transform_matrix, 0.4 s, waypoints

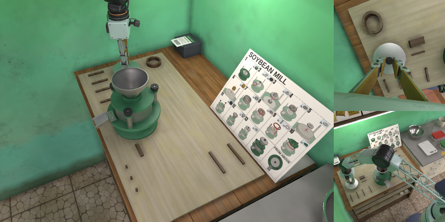R 751 583 78, 1 0 -100, -44 -90 0, 27. Base. Camera 463 -462 835, 31 62 -72, 90 -44 0
matrix: 0.898 -0.440 0.005 0.751 -0.440 -0.898 0.001 0.583 0.004 -0.003 -1.000 0.078; gripper: 0.027
base: 0.000 0.000 0.000

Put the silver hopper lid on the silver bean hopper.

matrix: 0.899 -0.439 0.000 0.726 -0.439 -0.899 0.002 0.484 -0.001 -0.002 -1.000 0.207; gripper: 0.014
